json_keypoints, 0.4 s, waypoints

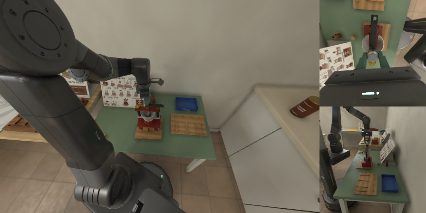R 148 -413 297, 0 0 -100, -54 84 0, 33. Base. Head -61 50. Camera -133 -69 775, 31 -56 -77, -88 -48 0
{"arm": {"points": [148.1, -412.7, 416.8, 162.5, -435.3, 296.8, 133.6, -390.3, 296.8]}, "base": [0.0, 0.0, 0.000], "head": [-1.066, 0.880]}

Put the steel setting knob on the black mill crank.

{"arm": {"points": [148.5, -413.0, 417.4, 144.5, -422.1, 297.4, 152.1, -403.6, 297.4]}, "base": [-0.3, 0.0, 0.000], "head": [-1.063, 0.879]}
